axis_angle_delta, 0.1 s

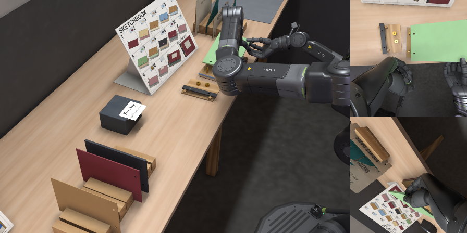R 637 -157 95, 79 58 19, 28 -7 -96, 1, tips 15 37 125, 20 54 126, 4 54 125, -13 52 121, -28 50 110. L 514 7 153, -30 -72 -62, -39 -50 77, 24, tips 15 -27 124, 21 -67 125, 4 -66 125, -13 -67 122, -28 -69 109. Base. Camera -339 1087 1016, 58 -48 -66, -64 -77 0

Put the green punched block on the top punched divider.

right position: -0.8 1.5 -0.9; rotation: 0.19 0.26 -0.95 2.5; gripper: 0.0; thumb: 0.4 3.5 -1.7; index: 0.0 -2.1 -0.9; middle: 0.0 -0.5 -0.2; ring: 0.1 -0.5 -0.2; little: 0.0 0.0 0.0
left position: 0.0 0.0 0.0; gripper: 2.4; thumb: 0.0 0.0 0.0; middle: 0.0 0.1 0.0; ring: 0.0 0.1 0.0; little: 0.0 0.1 0.0
base: 0.0 0.0 0.0
